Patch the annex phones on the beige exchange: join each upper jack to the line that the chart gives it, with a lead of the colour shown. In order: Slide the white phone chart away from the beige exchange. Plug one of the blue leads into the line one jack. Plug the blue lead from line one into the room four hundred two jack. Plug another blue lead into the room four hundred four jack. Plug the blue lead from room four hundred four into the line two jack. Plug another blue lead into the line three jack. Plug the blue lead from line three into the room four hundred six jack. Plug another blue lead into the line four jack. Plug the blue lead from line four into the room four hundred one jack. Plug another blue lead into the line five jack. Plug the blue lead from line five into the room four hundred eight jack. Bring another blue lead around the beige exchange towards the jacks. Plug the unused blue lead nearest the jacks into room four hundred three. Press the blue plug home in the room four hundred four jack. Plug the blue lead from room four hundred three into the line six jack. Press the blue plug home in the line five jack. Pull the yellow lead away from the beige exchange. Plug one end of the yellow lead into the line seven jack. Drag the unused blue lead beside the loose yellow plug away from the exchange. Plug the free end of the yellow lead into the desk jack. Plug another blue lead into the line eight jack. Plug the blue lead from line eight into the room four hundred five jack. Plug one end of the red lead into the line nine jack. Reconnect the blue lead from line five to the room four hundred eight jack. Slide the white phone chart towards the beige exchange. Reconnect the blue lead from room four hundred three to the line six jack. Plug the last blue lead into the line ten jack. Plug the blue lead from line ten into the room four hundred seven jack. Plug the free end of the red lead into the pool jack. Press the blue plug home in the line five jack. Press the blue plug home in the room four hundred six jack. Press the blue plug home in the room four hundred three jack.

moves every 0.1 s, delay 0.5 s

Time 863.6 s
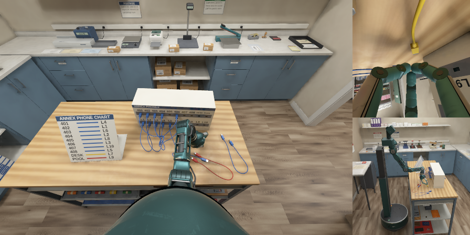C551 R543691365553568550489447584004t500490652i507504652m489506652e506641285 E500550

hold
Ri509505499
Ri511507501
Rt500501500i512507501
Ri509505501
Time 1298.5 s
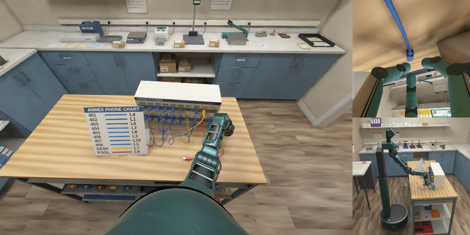C551 R578682385523567571449446567021t500490653i526515652m486508652e527628296 E500550

R499503501
R498501501
R497501501
hold
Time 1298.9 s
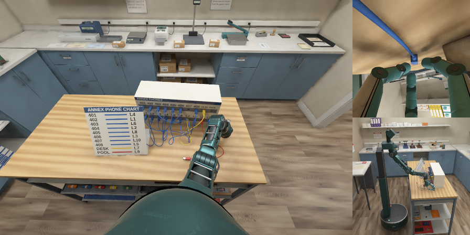C551 R579685384533564569456445571021t500490653i526515652m486508652e526628297 E500550

hold
hold
Ri491495500
Ri489494500
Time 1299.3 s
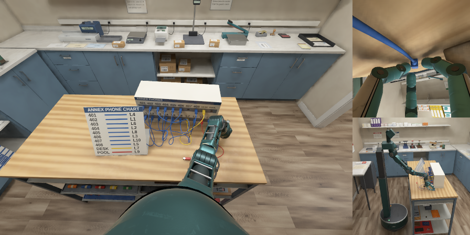C551 R578687384533564569457445572021t500490653i526515652m486508652e526627298 E500550

R500500500i489493499
Ri487493497
Ri487492496
Rt500502499i487492495
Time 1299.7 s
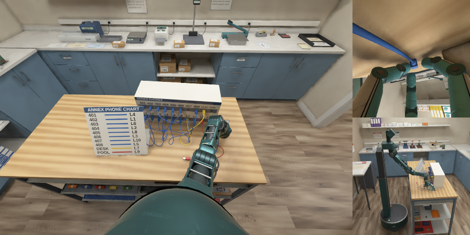C551 R578687385533564569457445572021t500490653i526515652m486508652e526627298 E500550

Rt500504497
Rt500508496
Rt500511494
Rt500513494
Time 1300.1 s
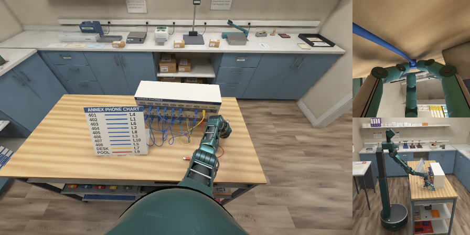C551 R578687385533564569457445572014t500489653i516509653m486508652e526627298 E500550

hold
hold
R501494499
R502487497
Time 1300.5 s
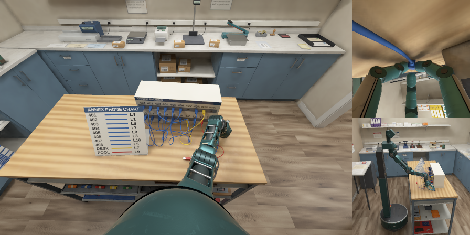C551 R578687385533564569457445572013t500487653i513508653m486508652e526627298 E500550

R503479494
R503477492
R502484494
hold
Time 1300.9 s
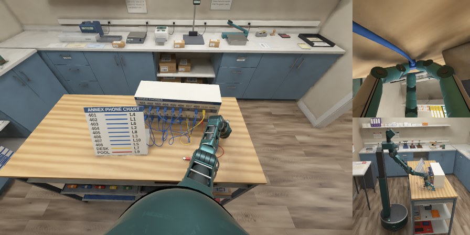C551 R578687385533564569457445572012t500490652i515509654m486508652e526627298 E500550

hold
hold
hold
hold
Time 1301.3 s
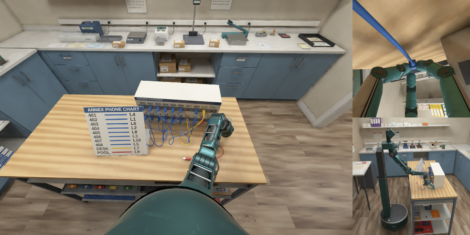C551 R579680382533564569457445572012t500490652i515509654m486508652e526630295 E500550

R502496499501501503500
R503492498501502506500
R504488497501502510500
R504486496501502512500
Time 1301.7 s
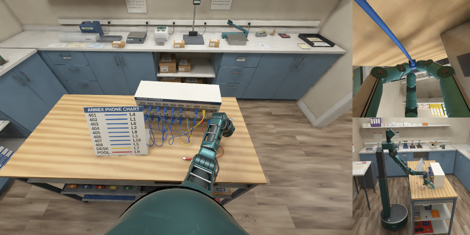C551 R579679382533564569457445572012t500490652i515509654m486508652e526630294 E500550

R504484495502501514500
R502484495502500514500
R500484496503499514500
R498484496503499514500
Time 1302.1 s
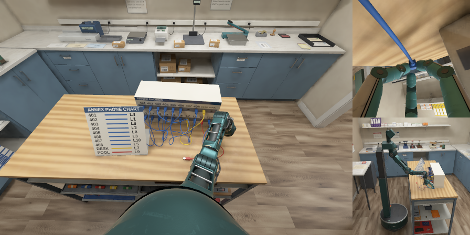C551 R580677381530566569461442572012t500490652i515509654m486508652e527630294 E500550

R497485496503498514500
R497486496503497514500
R496487496504496514500
R494487496504496514500
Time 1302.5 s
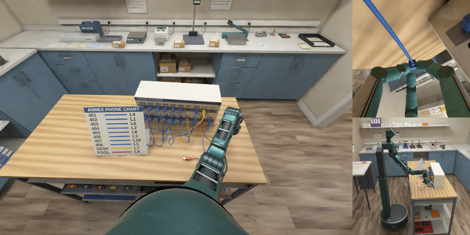C551 R581670380518569570474434571012t500490652i515509654m486508652e532627295 E500550

R493487496505496513500
R493487497505496513500
R492488497505495513500
R492487497505495513500
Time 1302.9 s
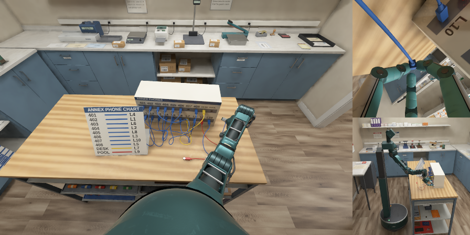C551 R579664378502568574486427567012t500490652i515509654m486508652e538625294 E500550

R491488496505495513500
R492487496506496512500
R491487496506496512500
R491487497506495513500
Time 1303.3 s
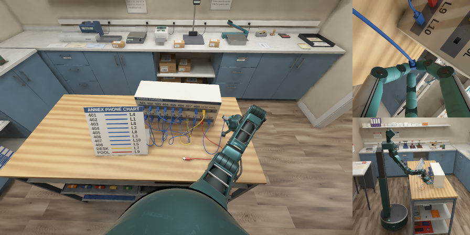C551 R576659377486561578497421562012t500490652i515509654m486508652e542623292 E500550

R491487497506495513500
R491487497507496512500
R491487498507496512500
R490486499507496512500
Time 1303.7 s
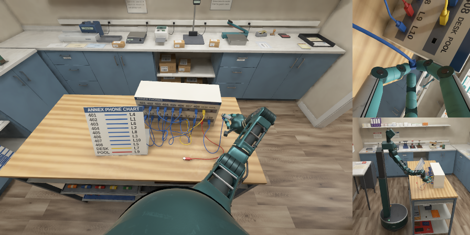C551 R571653375471551581508417556012t500490652i515509654m486508652e546622291 E500550

R491485499507497512500
R491486499507497512500
R491486501507497513500
R490486503507497513500
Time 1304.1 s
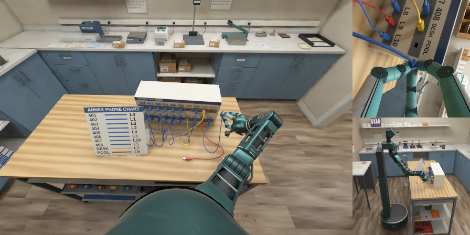C551 R567647374458538582520415549012t500490652i515509654m486508652e549621289 E500550

R490485503507497512500
R489485503507498512500
R489485504506498513500
R489487505506498513500
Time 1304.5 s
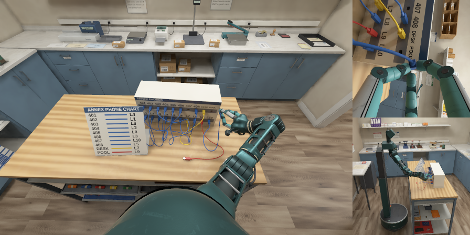C551 R563641374448521583533415542012t500490652i515509654m486508652e551620288 E500550

R491489504505498510500
R494494503503499506500
R497497501
R499499500
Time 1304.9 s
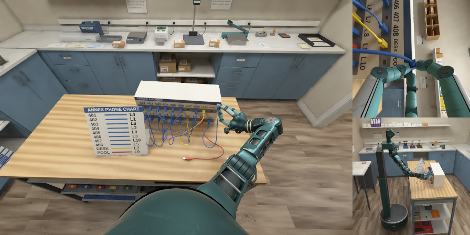C551 R559634375443504582546419535012t500491652i515509654m486508652e552619288 E500550

hold
hold
hold
hold
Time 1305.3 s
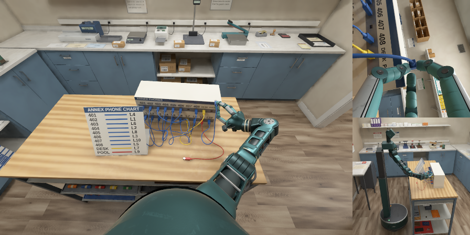C551 R556630377442492581556423532012t500491652i515509654m486508652e552618289 E500550

hold
R500502500
R500507500e500507500
R500515500e500516500
R500523500500500501500e500522500
R500528500e501522501
R500525500e500522500
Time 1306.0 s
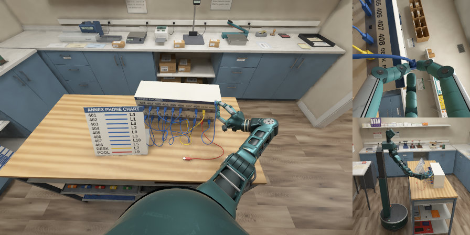C551 R556630376442492581556423532012t500491652i516509654m486508652e551618289 E500550

R500522500e500521500
R500520500e500520500
R500521500e500520500
R500520500e500521500
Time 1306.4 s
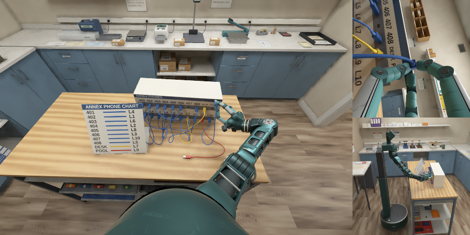C551 R556631376442492581556424532012t500491652i516509654m486508652e552617289 E500550

R500520500e500521500
R500517500e500521500
R500511500e500519500
hold
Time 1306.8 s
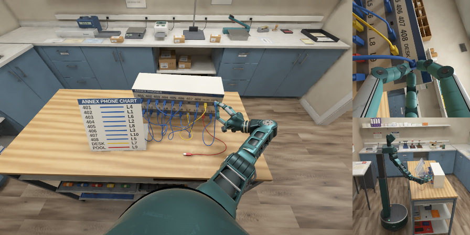C551 R556632376442491581556424532012t500491652i516509654m486508652e552617290 E500550

hold
hold
hold
hold
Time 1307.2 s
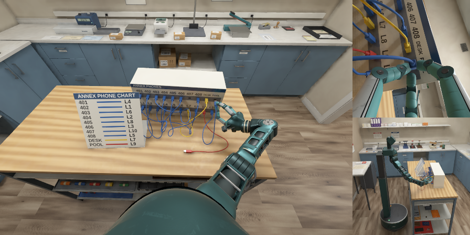C551 R556631376442492581556424532012t500491652i516509654m486508652e552617289 E500550

hold
R499501501
R499500503
R499500505501499501500
R499499505
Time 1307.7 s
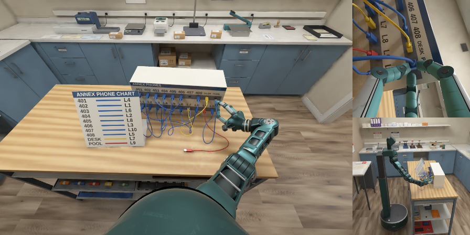C551 R556630377442492581556424532012t500491652i516509654m486508652e552618289 E500550

R500500504501500501500
R500500503
hold
hold
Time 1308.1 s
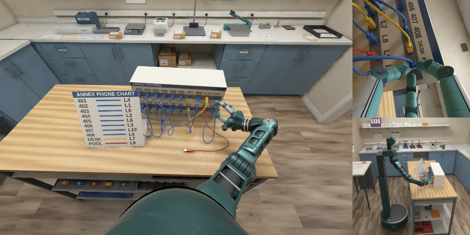C551 R555630377442491581556424532012t500491652i516509654m486508652e552618290 E500550

hold
hold
hold
hold
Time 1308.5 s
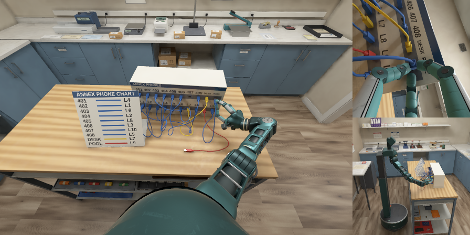C551 R555630379442489581557424531012t500491652i516509654m486508652e552616291 E500550

R500500501
R501500501
R501500502
R501500502
R500500503
R500499504
hold
R500500502
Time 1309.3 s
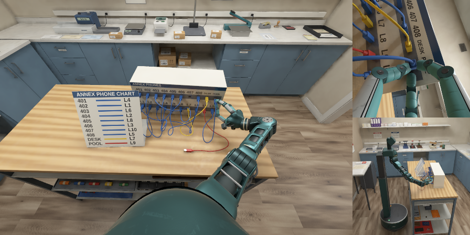C551 R555630379442490581557424531012t500491652i516509654m486508652e553615292 E500550

hold
hold
hold
hold
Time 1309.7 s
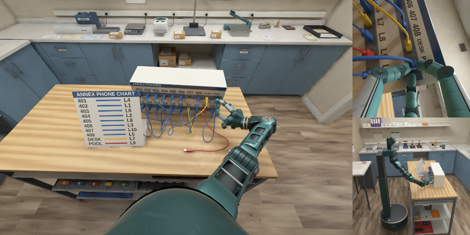C551 R556630380442490581557424531012t500491652i516509654m486508652e553613293 E500550

hold
R500500503
R500500504
R500500504
R500500504
R500500503500500500500
hold
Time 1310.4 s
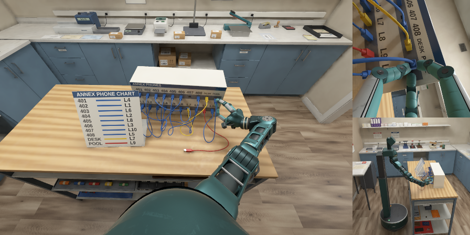C551 R556630381442490581557424531012t500491652i516509654m486508652e553613293 E500550

hold
hold
R499500502
hold
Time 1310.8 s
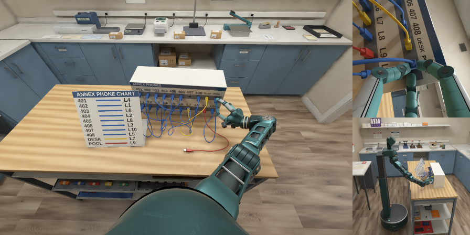C551 R556630381442489580557424531012t500491652i516509654m486508652e554611294 E500550

R498500501
hold
hold
hold
hold
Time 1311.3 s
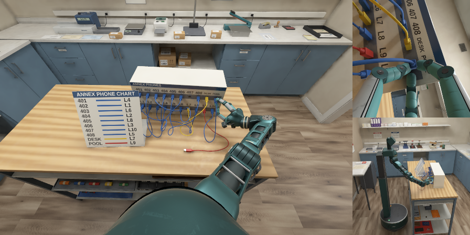C551 R556630382441489580557424531012t500491652i516509654m486508652e554610295 E500550

R500500502
Rt500493500i505503500
Rt500488499i509505499
Rt500487498i508505498
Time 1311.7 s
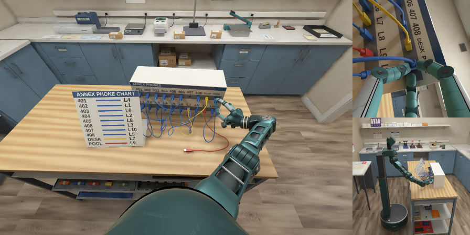C551 R556630381442489580557424531012t500491652i516509654m486508652e554611294 E500550

Rt500493500i509505499
Rt500502502i504502500
R500500499t500505502i501501500
Rt500505501
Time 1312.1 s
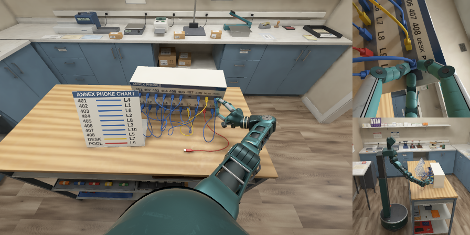C551 R556630382442489580557424531016t500488651i518510654m486508652e554611294 E500550

hold
hold
hold
R505499497
